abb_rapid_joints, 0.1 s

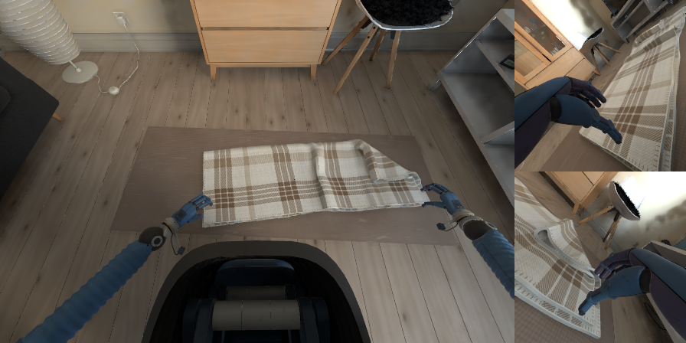R joints 2 52 8 69 155 -22 -104, 527 -850 107, 42 0 -91, 91 0 42, 65, tips 15 2 143, 23 82 142, 6 82 142, -10 82 138. L joints -2 44 -18 118 65 -10 -40, 460 236 154, 34 -32 -89, -70 55 -46, 65, tips 15 -2 143, 23 -82 142, 6 -82 142, -11 -83 137. Torso joints 24. Camera 274 -2 983, 42 -1 -91, -1 -100 0
T_ROB_R: MoveAbsJ [1.8,52.4,8.2,68.9,154.8,-22.1,-104.4], vmax, fine, tool0;
T_ROB_R: g_MoveTo 65.0;
T_ROB_R: Set_thumb [15.2,1.8,143.0];
T_ROB_R: Set_index [22.7,81.9,141.9];
T_ROB_R: Set_middle [6.3,81.7,142.0];
T_ROB_R: Set_ring [-10.4,82.1,137.6];
T_ROB_L: MoveAbsJ [-1.5,44.0,-18.2,117.6,65.2,-10.4,-39.6], vmax, fine, tool0;
T_ROB_L: g_MoveTo 65.0;
T_ROB_L: Set_thumb [15.0,-1.7,143.0];
T_ROB_L: Set_index [23.3,-81.5,142.4];
T_ROB_L: Set_middle [5.7,-82.0,141.9];
T_ROB_L: Set_ring [-10.7,-82.6,137.0];
Set_torso [24.4];

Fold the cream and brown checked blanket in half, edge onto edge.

T_ROB_R: MoveAbsJ [1.7,52.5,8.4,69.3,154.8,-21.9,-104.3], vmax, fine, tool0;
T_ROB_R: g_MoveTo 64.9;
T_ROB_R: Set_thumb [15.1,1.6,142.9];
T_ROB_R: Set_index [22.7,81.8,141.9];
T_ROB_R: Set_middle [6.3,81.8,142.0];
T_ROB_R: Set_ring [-10.4,82.2,137.6];
T_ROB_L: MoveAbsJ [-3.8,39.9,-14.6,118.6,61.7,-14.1,-40.3], vmax, fine, tool0;
T_ROB_L: g_MoveTo 64.9;
T_ROB_L: Set_thumb [15.1,-0.8,142.6];
T_ROB_L: Set_index [22.5,-82.1,141.8];
T_ROB_L: Set_middle [6.2,-82.5,142.0];
T_ROB_L: Set_ring [-10.6,-82.9,136.8];
Set_torso [22.8];
